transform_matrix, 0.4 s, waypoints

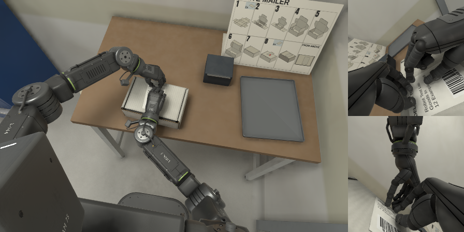R 556 17 901, 79 -7 -61, 61 -5 79, 8, tips 13 25 105, 13 54 105, 6 37 63, -9 34 55, -18 33 50. L 592 26 894, 1 -9 -100, -17 98 -9, 10, tips 12 -27 105, 18 -50 106, 3 -51 105, -10 -51 102, -23 -52 92. Base. Camera 126 -112 1652, 41 6 -91, 16 -99 1
right matrix: 0.085 0.609 0.789 0.556 0.996 -0.053 -0.067 0.017 0.001 0.792 -0.611 0.901; gripper: 0.008; thumb: 0.013 0.025 0.105; index: 0.013 0.054 0.105; middle: 0.006 0.037 0.063; ring: -0.009 0.034 0.055; little: -0.018 0.033 0.050
left matrix: -0.985 -0.173 0.011 0.592 -0.173 0.980 -0.094 0.026 0.006 -0.094 -0.996 0.894; gripper: 0.010; thumb: 0.012 -0.027 0.105; index: 0.018 -0.050 0.106; middle: 0.003 -0.051 0.105; ring: -0.010 -0.051 0.102; little: -0.023 -0.052 0.092
base: 0.000 0.000 0.000

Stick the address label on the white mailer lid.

right matrix: 0.085 0.610 0.788 0.521 0.996 -0.053 -0.067 0.021 0.001 0.791 -0.612 0.898; index: 0.012 0.054 0.105
left matrix: -0.986 -0.169 0.015 0.593 -0.169 0.981 -0.095 0.027 0.001 -0.096 -0.995 0.889; gripper: 0.015; thumb: 0.004 -0.023 0.105; little: -0.023 -0.053 0.092
